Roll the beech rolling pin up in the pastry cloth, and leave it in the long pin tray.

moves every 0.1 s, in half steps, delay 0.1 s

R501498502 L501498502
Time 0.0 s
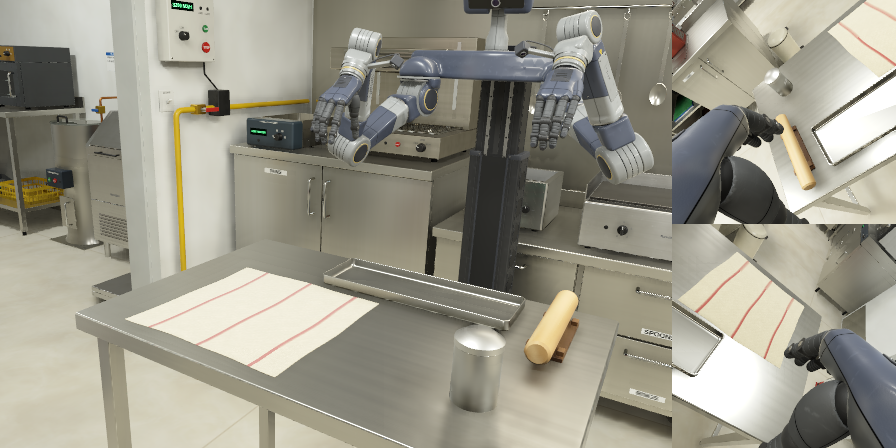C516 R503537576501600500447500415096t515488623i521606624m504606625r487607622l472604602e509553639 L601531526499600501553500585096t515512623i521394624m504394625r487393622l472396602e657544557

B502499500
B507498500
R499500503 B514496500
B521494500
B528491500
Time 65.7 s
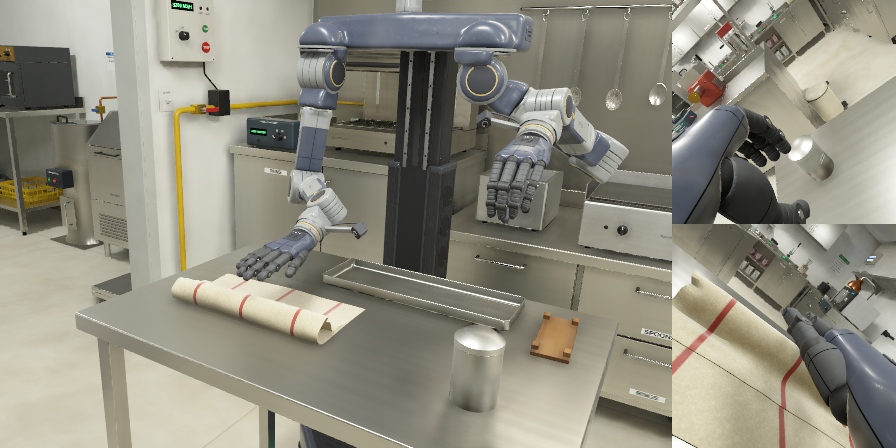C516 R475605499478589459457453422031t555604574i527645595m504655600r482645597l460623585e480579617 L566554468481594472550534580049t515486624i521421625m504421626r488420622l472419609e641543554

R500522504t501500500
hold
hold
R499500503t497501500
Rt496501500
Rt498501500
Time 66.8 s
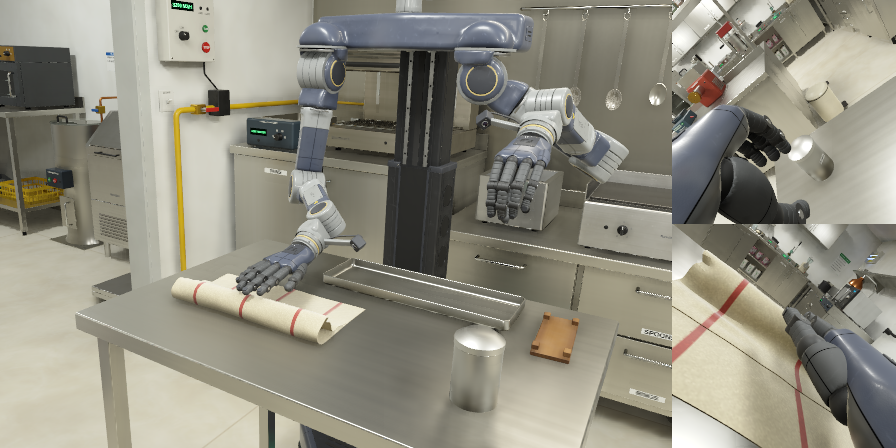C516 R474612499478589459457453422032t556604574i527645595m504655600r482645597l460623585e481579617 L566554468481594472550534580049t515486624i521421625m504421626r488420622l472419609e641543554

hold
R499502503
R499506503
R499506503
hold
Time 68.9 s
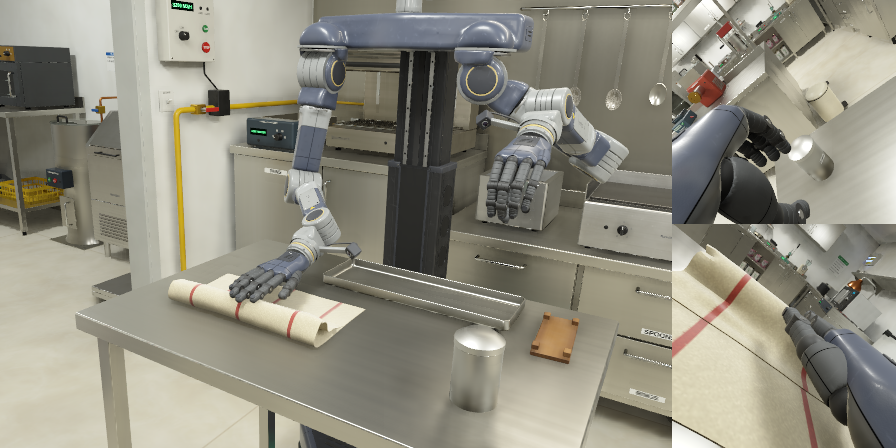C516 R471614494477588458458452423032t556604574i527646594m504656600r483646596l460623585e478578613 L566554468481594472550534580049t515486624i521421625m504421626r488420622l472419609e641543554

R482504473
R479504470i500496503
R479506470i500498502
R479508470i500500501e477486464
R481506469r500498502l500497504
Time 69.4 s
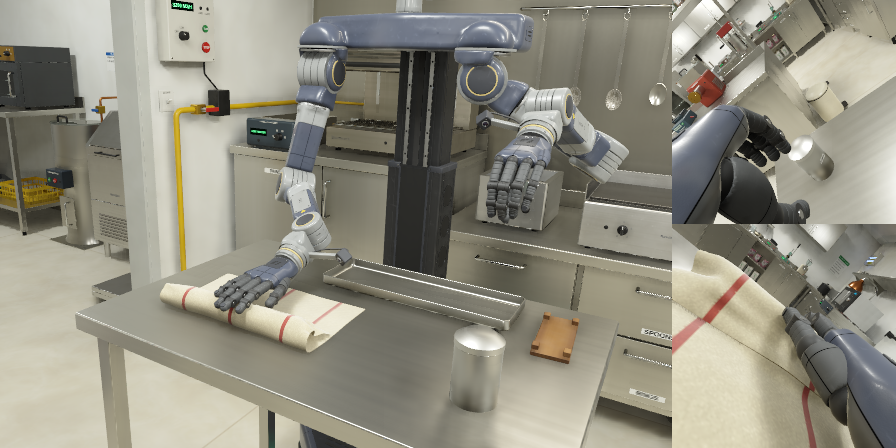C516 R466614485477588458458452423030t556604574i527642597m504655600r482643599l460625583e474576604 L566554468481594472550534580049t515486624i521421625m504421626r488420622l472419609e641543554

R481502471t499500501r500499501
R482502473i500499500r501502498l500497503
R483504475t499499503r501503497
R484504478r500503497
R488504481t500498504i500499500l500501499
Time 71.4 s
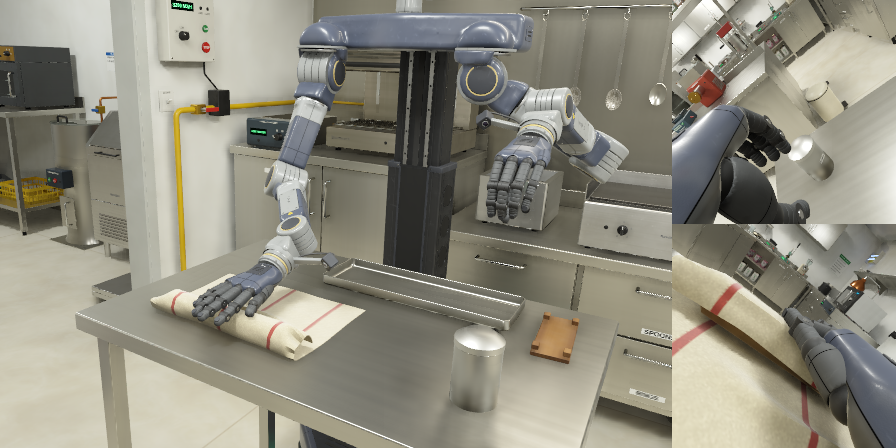C516 R461613474479588457457452423028t555604575i526639602m504655600r482645597l460623585e469571592 L566554468481594472550534580049t515486624i521421625m504421626r488420622l472419609e641543554

R510512524t501498503
R513512531t502497503
R514514533t502496504
R515514531
R515514531i500503496
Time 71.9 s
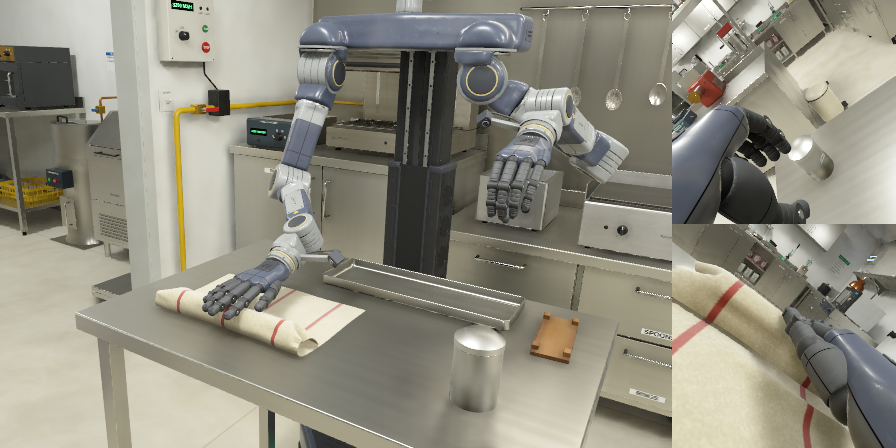C516 R464613480478588457457452423030t556603575i527641600m504655600r482645597l460623585e471573598 L566554468481594472550534580049t515486624i521421625m504421626r488420622l472419609e641543554

R515512531t502498503i500500499
R512508528t501499501i500500498
R510506524t500501499i500501498
R508508518t498503497i500501497
Ri500500497l500499502
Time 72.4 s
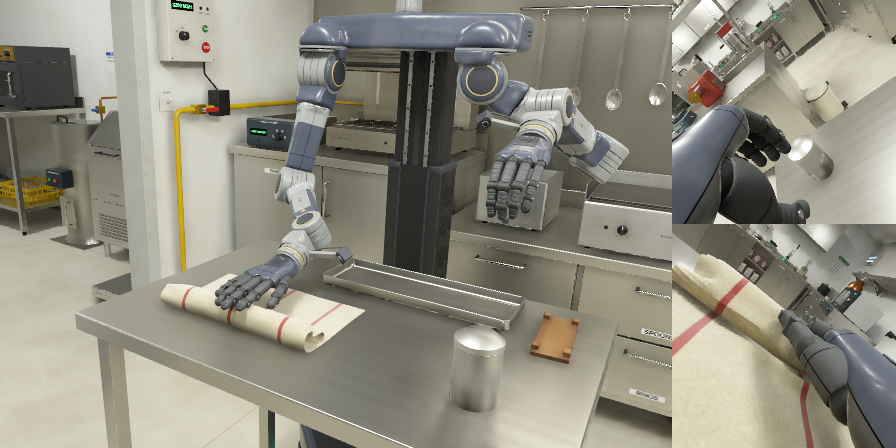C516 R468613486478588457458452423034t557601577i527645596m504655600r482645597l460624584e474576605 L566554468481594472550534580049t515486624i521421625m504421626r488420622l472419609e641543554

Rt498502498i500500497l500498502
R499504503i500500497
Ri500499502l499498502
Ri500501501l499496504
Ri500500502l499496505
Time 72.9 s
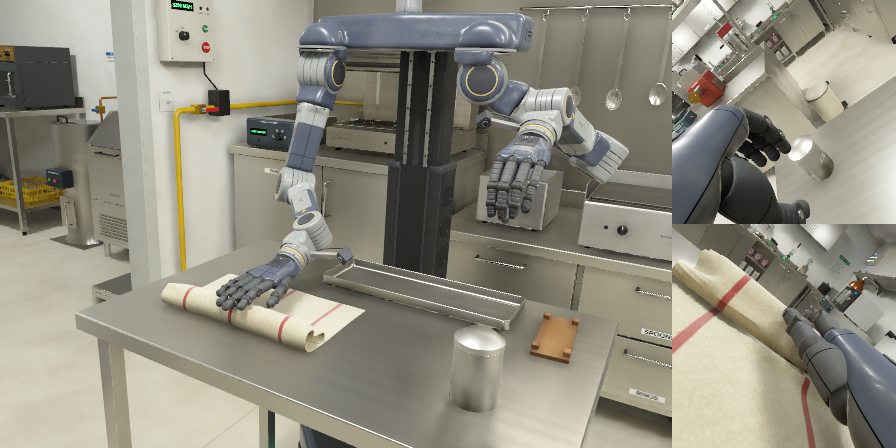C516 R468614487477588458458452423031t555604575i527645594m504655600r482645597l460625582e474576605 L566554468481594472550534580049t515486624i521421625m504421626r488420622l472419609e641543554

Ri500499502
Rl500495506
hold
Ri500499501
Rl500495506
Rl500494506
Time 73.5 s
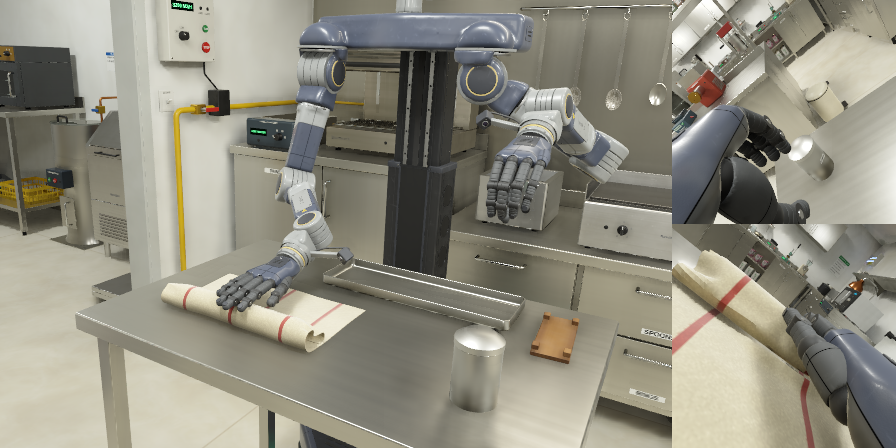C516 R468614487477588458458452423031t555604575i527644597m504655600r482645597l460624584e474576605 L566554468481594472550534580049t515486624i521421625m504421626r488420622l472419609e641543554

hold
hold
hold
Rl500495506
hold
hold
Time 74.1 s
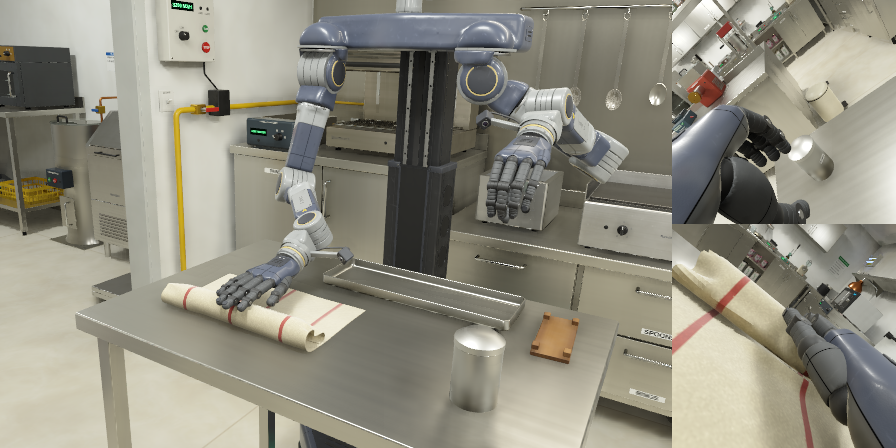C516 R468613487477588458458452423031t555604575i527643597m504655600r482645597l460623584e474576605 L566554468481594472550534580049t515486624i521421625m504421626r488420622l472419609e641543554

Rl500494506
Rl500495506
Rl500494506
Rl500495505
Rl501493507
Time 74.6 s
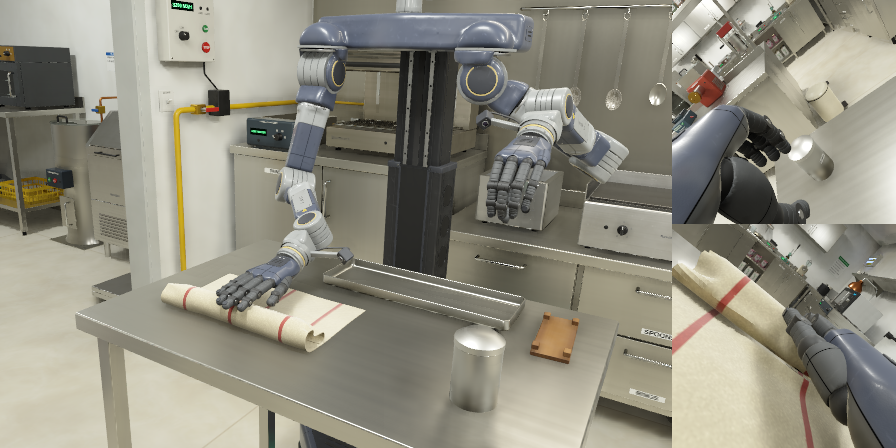C516 R468613487477588458458452423031t555604575i527643597m504655600r482645597l460624585e474576605 L566554468481594472550534580049t515486624i521421625m504421626r488420622l472419609e641543554

Rl501494506
hold
hold
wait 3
R506508515
R513506527
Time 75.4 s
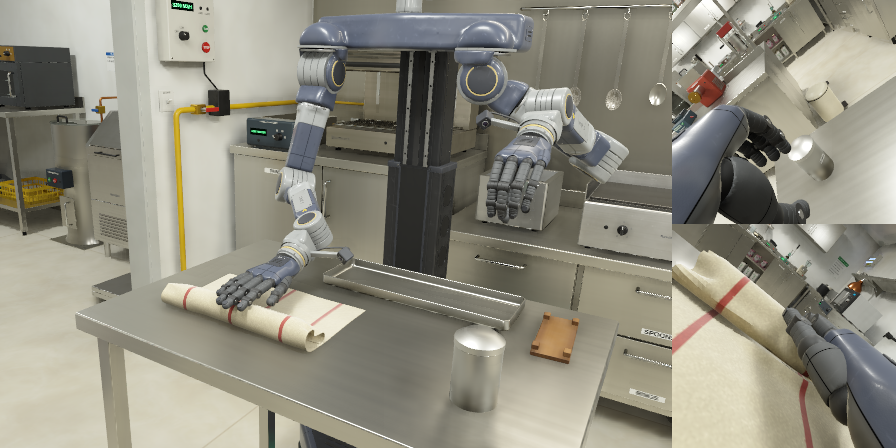C516 R468613487476588458458452423031t555604575i527643597m504655600r482645597l460623585e474576605 L566554468481594472550534580049t515486624i521421625m504421626r488420622l472419609e641543554

R516506534
R518504538
R519502540
R518502538
R516500532i499497503l500502498
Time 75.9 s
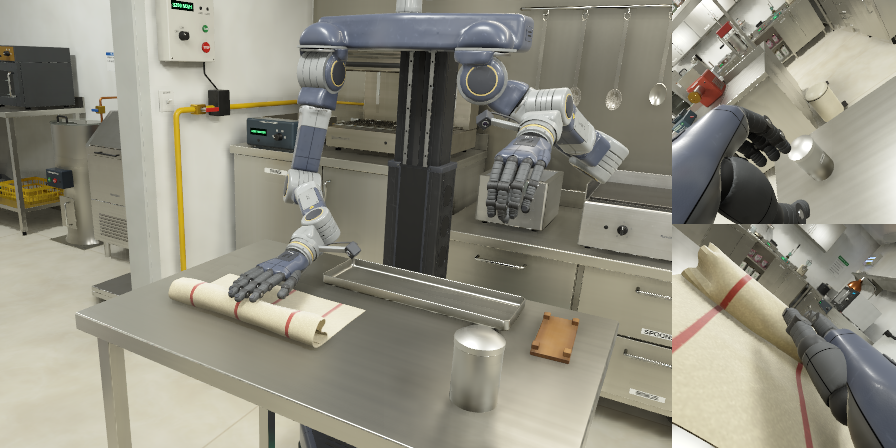C516 R472613495477588458458452423032t555604575i527645594m504655600r482646596l461618590e478579614 L566554468481594472550534580049t515486624i521421625m504421626r488420622l472419609e641543554

R513500527i499497504r500497503l500505495
R507502517
Ri499498503r500497503
R499502503
Rr500497503
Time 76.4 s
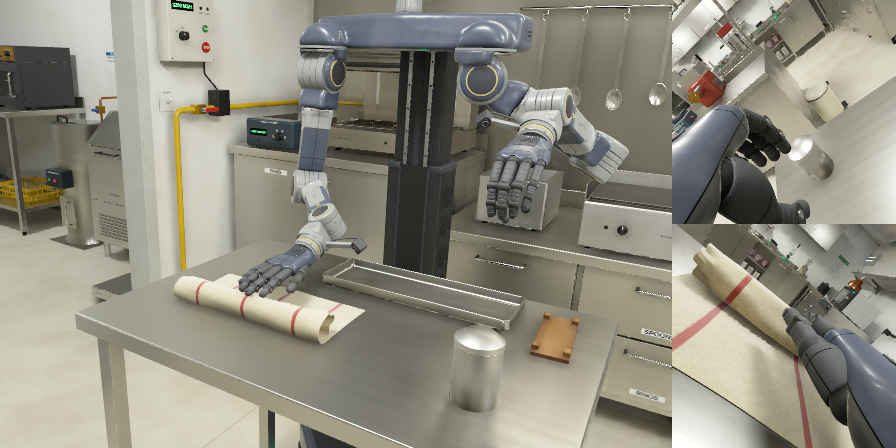C516 R475613500477588458458452423031t555604575i527644597m504655600r482645596l461622586e482579619 L566554468481594472550534580049t515486624i521421625m504421626r488420622l472419609e641543554

Ri499498502
Rr500497503
Ri499498502
Rr500498504
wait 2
Rr500498502
Rr500499501
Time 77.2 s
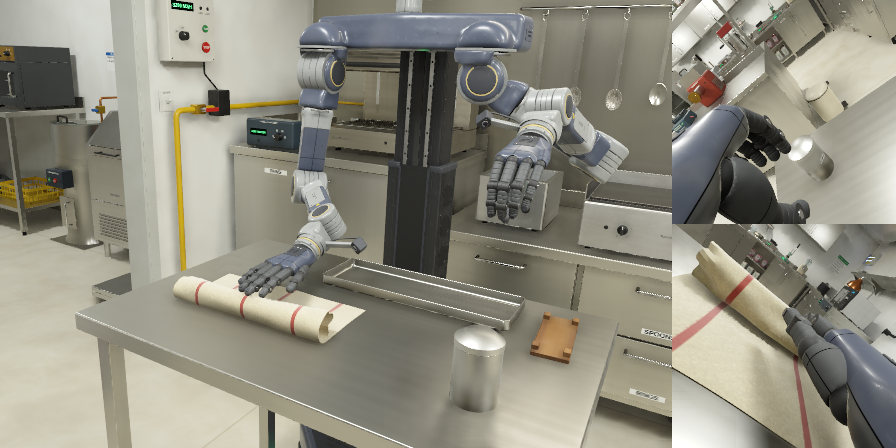C516 R475613500477588458458452423030t555604575i526643597m504655600r483645597l461622586e482579619 L566554468481594472550534580049t515486624i521421625m504421626r488420622l472419609e641543554

R499502503
R499496503i500499501
R500486500
R495476493r499499500
R491470489i501501499r499501498
R487472479
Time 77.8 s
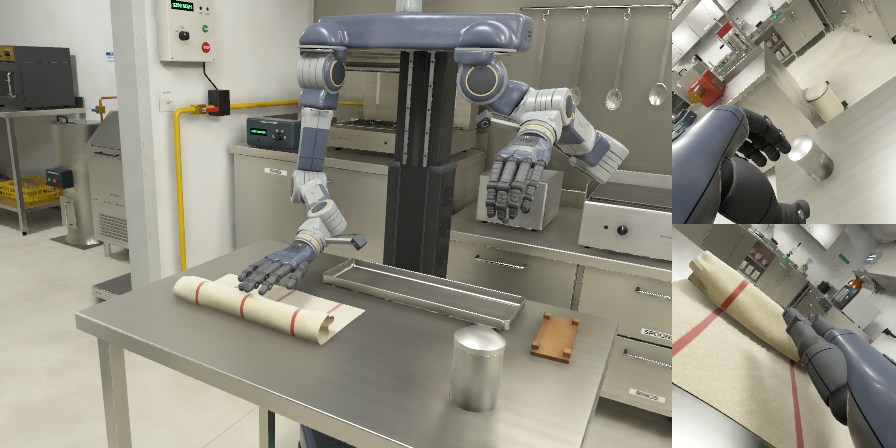C516 R475610500478588459457453423030t555604575i526642598m504655600r483642601l461622586e481579618 L566554468481594472550534580049t515486624i521421625m504421626r488420622l472419609e641543554

R482476473r500503496
R479484470i500501499
R480494467e471490462
R482504466
R481512471
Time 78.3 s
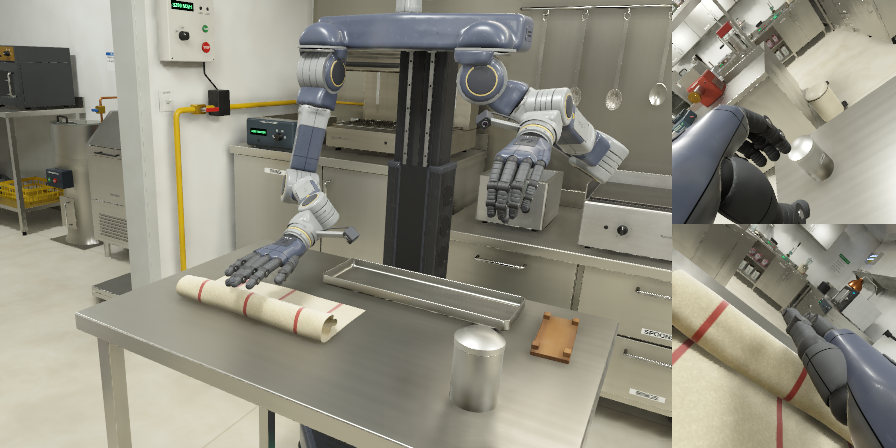C516 R470605492478588459457453423031t555604575i527644597m504655600r482642602l461622586e476578610 L566554468481594472550534580049t515486624i521421625m504421626r488420622l472419609e641543554

R486518478
R489522483
R492524490
R495522498
R499512503
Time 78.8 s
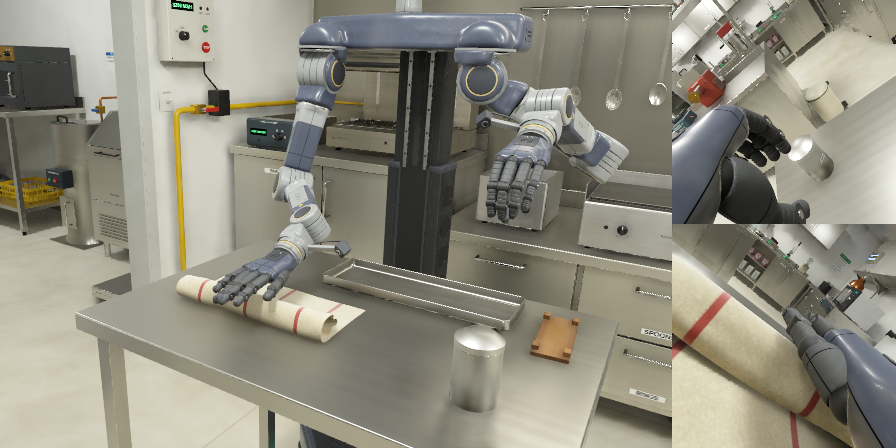C516 R466611485478588459457453423031t555604575i527644597m504655600r482642602l461622586e472576603 L566554468481594472550534580049t515486624i521421625m504421626r488420622l472419609e641543554

hold
R505504511
R508504518
R513504525
R514504529t501499501
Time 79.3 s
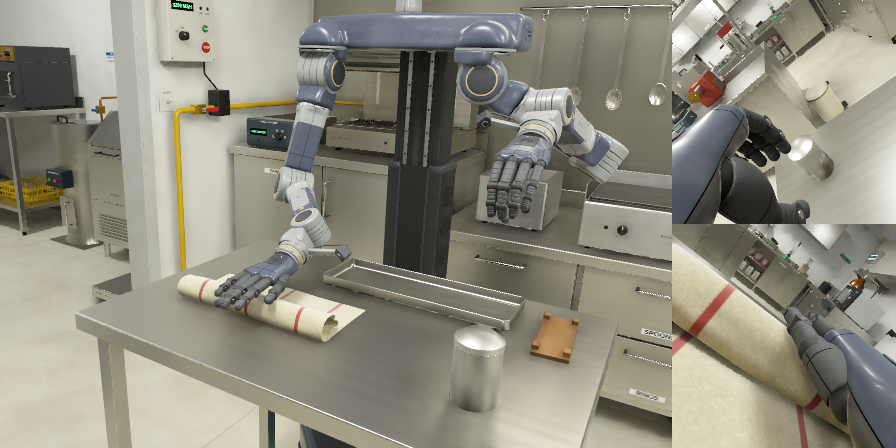C516 R467612486478588458457453423030t555604574i527644597m504655600r482642602l461622586e473576605 L566554468481594472550534580049t515486624i521421625m504421626r488420622l472419609e641543554

R516504532
R518502534
R520504537
R521506539
R521504541
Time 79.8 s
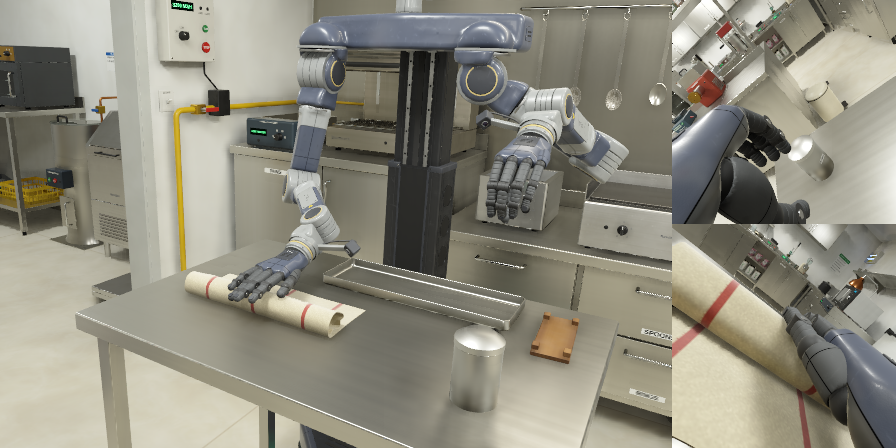C516 R472613495478588458457453423030t556604573i527644597m504655600r482642602l461622586e478578613 L566554468481594472550534580049t515486624i521421625m504421626r488420622l472419609e641543554

R520502544t500499502
R519502542t500499502r500503496
R519502540t499500500r499503496
R519504540r499503495l499500500
R518504538r499502496
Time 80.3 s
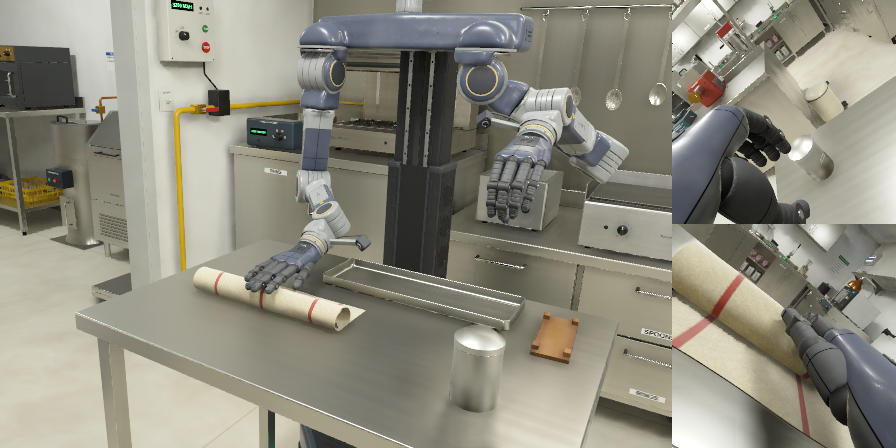C516 R478612505478588458458452423031t556603575i527644597m504655600r483644598l461623585e485580624 L566554468481594472550534580049t515486624i521421625m504421626r488420622l472419609e641543554

R516502534r499502496
R515502531r499502495
R511500526t501500500r499502495
R509500522r498503494
R506500515i500498502r498503493
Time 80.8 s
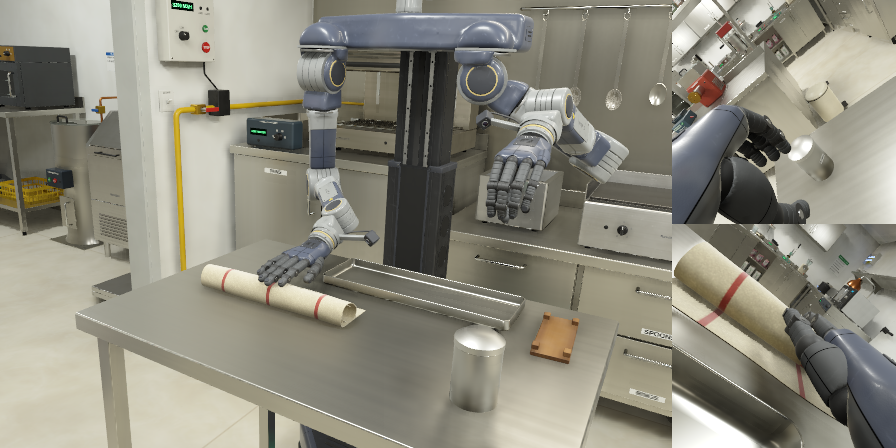C516 R482613513478588458458453423032t555604575i527645596m504655600r483646596l460623585e492579632 L566554468481594472550534580049t515486624i521421625m504421626r488420622l472419609e641543554

Rr499503495
Rr501499501
Ri499498503r501497505
R499500503r501496506
R497492503i499497503
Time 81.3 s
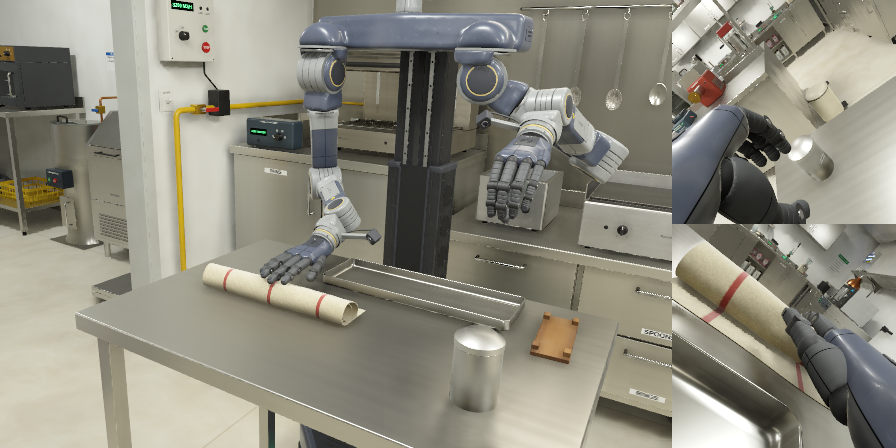C516 R483613515478588458457453423032t556604575i527645595m504655600r482648594l460623585e493579634 L566554468481594472550534580049t515486624i521421625m504421626r488420622l472419609e641543554

R497484503i499497503
R496478500i499498502
R495474493i500501499
R492472486
R488476481
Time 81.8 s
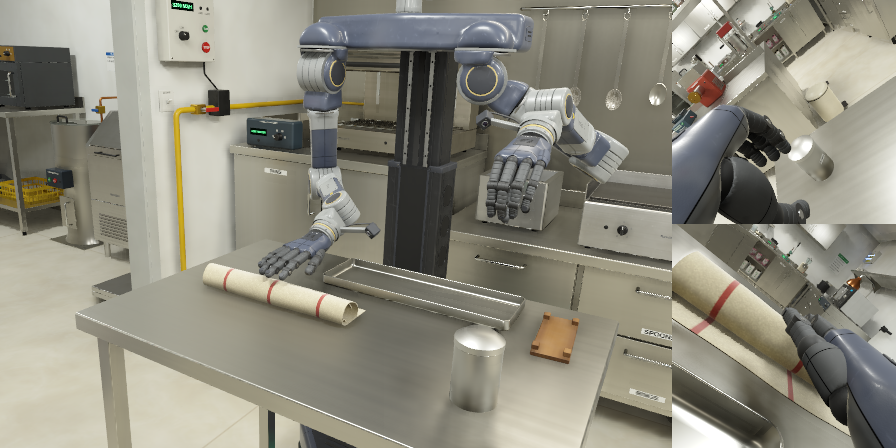C516 R482608514478588459457453423030t556604575i526642598m504655600r482645598l460623585e492579633 L566554468481594472550534580049t515486624i521421625m504421626r488420622l472419609e641543554

R484484476
R481494475
R484506476
R486514478
R491520484
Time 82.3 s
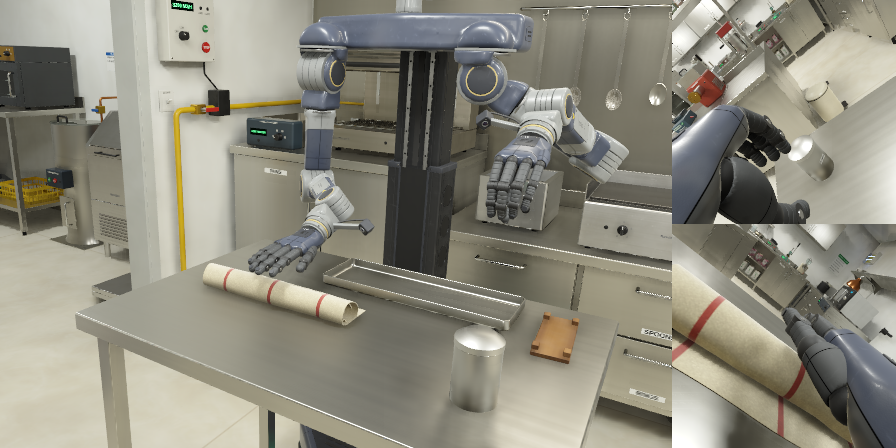C516 R478606507478588459457453423031t556604575i526643597m504655600r482645598l460623585e487580626 L566554468481594472550534580049t515486624i521421625m504421626r488420622l472419609e641543554

R494524490
R496524495
R497518499
R498510501
hold
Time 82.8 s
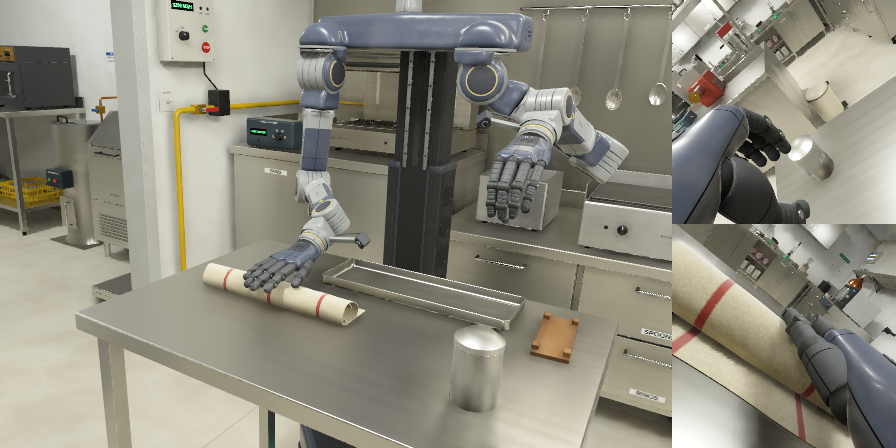C516 R477612504478588459457453423031t556604575i526643597m504655600r482645598l460623585e484580622 L566554468481594472550534580049t515486624i521421625m504421626r488420622l472419609e641543554

R502502510
R508502518
R510502524t499500500
R513504527
R515504531t499500501
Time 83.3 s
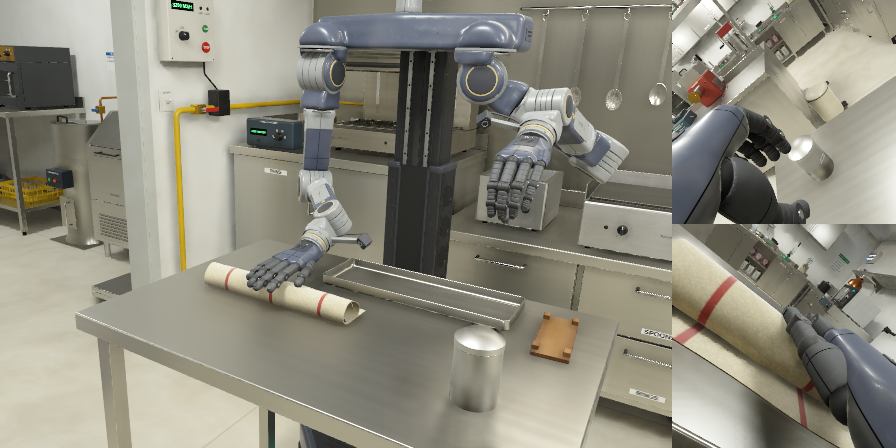C516 R478612506478588458457453423030t556604574i526643597m504655600r482645598l460623585e486580625 L566554468481594472550534580049t515486624i521421625m504421626r488420622l472419609e641543554

R516504532
R516502532
R516500534
R516498534t500499501
R516498534t501500500l500499501e533492534
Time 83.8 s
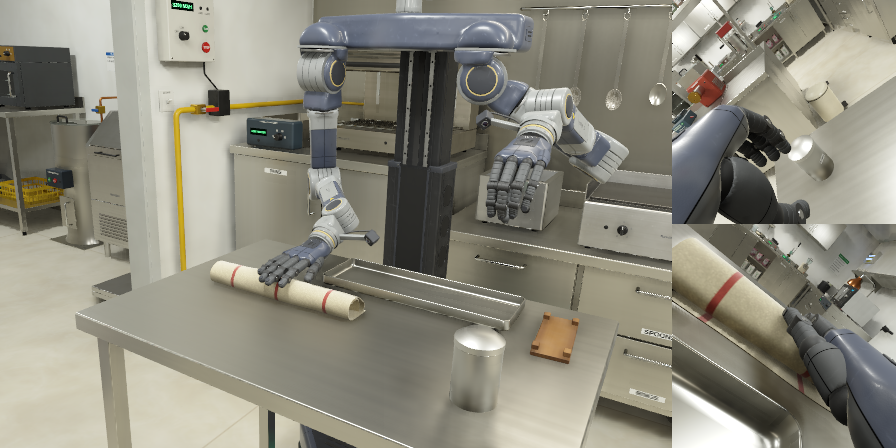C516 R483613515478588458458453423030t555604574i526643597m504655600r482645598l460624584e493579634 L566554468481594472550534580049t515486624i521421625m504421626r488420622l472419609e641543554

R516500534
R516500532
R516500528t499500500l500499501
R517498525t499500500
R514498522
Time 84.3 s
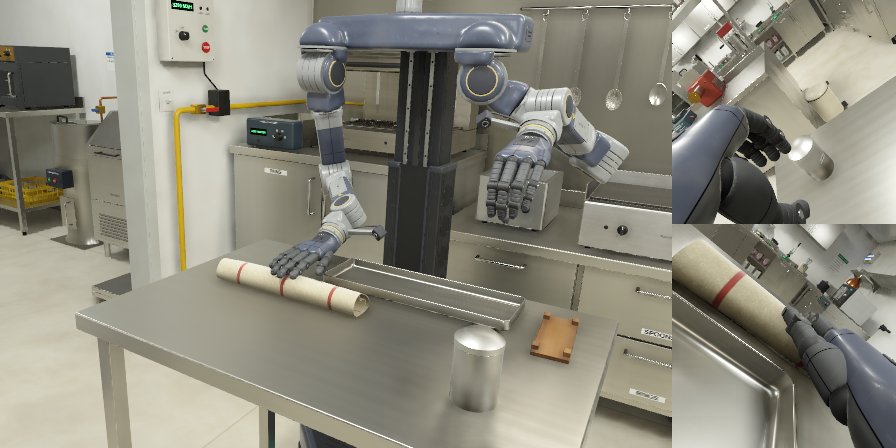C516 R487612523478588458458453423031t556604574i527644596m504655600r482645597l460623585e500576642 L566554468481594472550534580049t515486624i521421625m504421626r488420622l472419609e641543554

R510500520
R505500513r500499501
hold
Rr500498501
Ri500498502
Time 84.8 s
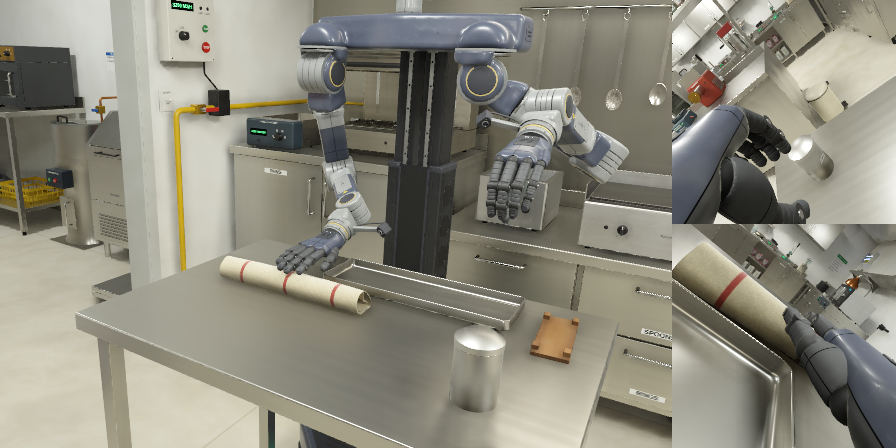C516 R490612527478588458457453423031t555604574i527644596m504655600r482646597l460622586e503575646 L566554468481594472550534580049t515486624i521421625m504421626r488420622l472419609e641543554

hold
Ri500498503r500499502
Rr500499502
hold
hold
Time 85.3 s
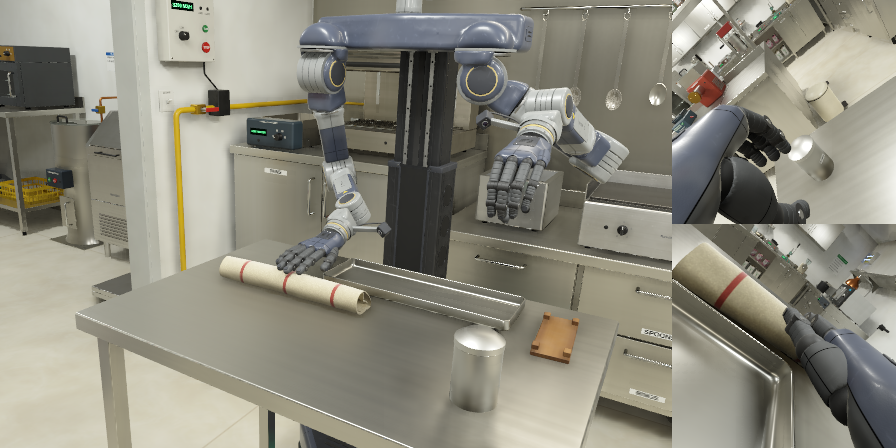C516 R490612527478588458458453423031t555604574i527644596m504655600r482645597l460622586e503575646 L566554468481594472550534580049t515486624i521421625m504421626r488420622l472419609e641543554

R498488501507500497500i501498502r500498502
R497474499514502492500
R494464496515502489500i501498502
R492458492515500489500i500500499r500501499
R491456489516500491500i499501498
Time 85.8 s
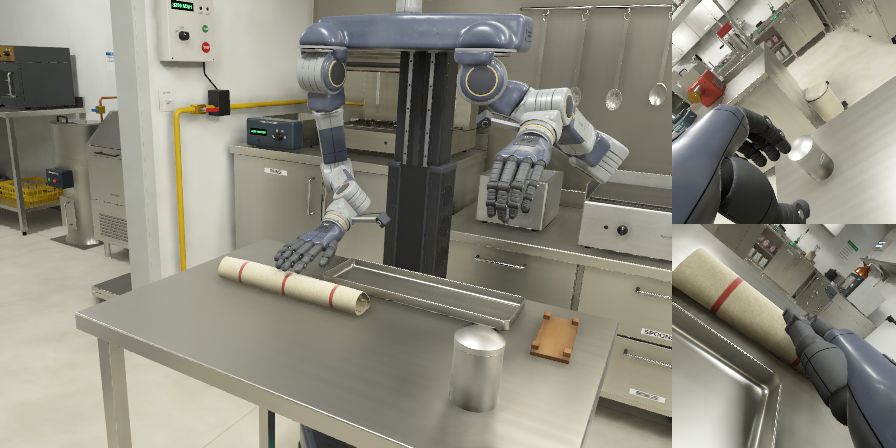C516 R489607526482592466455461420030t555604574i527642599m504655600r482643599l460622586e501576643 L566554468481594472550534580049t515486624i521421625m504421626r488420622l472419609e641543554

R489454485516500491500
R487454479516500491500
R484454478516500491500
R481458475515500489500
R480460474515502489500
